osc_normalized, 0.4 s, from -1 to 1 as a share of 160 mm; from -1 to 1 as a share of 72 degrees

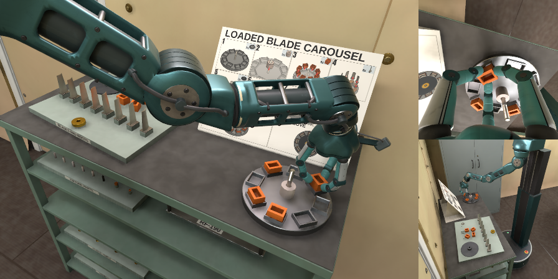R 396 -503 49, 1 -1 -100, -89 45 -1, 25, tips 0 -20 152, 17 10 152, -20 12 152. Base. Camera -165 -396 523, 77 22 -59, 30 -95 4

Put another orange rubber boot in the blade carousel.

[0.002, 0.000, -0.034, 0.000, 0.000, 0.000, 0.86, 0.000, -0.024, 0.011, 0.034, 0.023, 0.023, -0.032, 0.019, 0.018, 0.000, 0.000, 0.000]
